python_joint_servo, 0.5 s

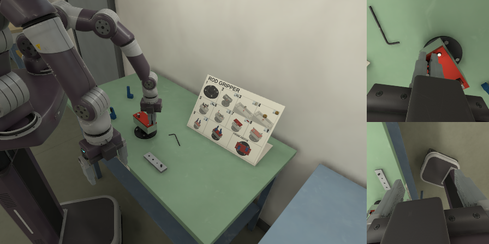R joints 31 13 20 124 0 23 26, 308 -339 1086, 0 0 -100, -84 -54 0, 94. L joints -13 51 34 70 0 25 -93, 482 88 906, 0 0 -100, -96 29 0, 9. Torso joints 855. Base. Camera 401 -806 1602, 20 76 -62, 97 -23 3
right.servo_j([0.546, 0.230, 0.351, 2.167, 0.002, 0.396, 0.451])
right.gripper.move(0.094)
left.servo_j([-0.235, 0.882, 0.597, 1.219, -0.003, 0.442, -1.630])
left.gripper.move(0.009)
torso.move(0.855)
base.move(0.000, 0.000, 0.000)

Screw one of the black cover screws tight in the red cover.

left.servo_j([-0.224, 0.912, 0.573, 1.183, -0.002, 0.476, -0.479])
left.gripper.move(0.024)
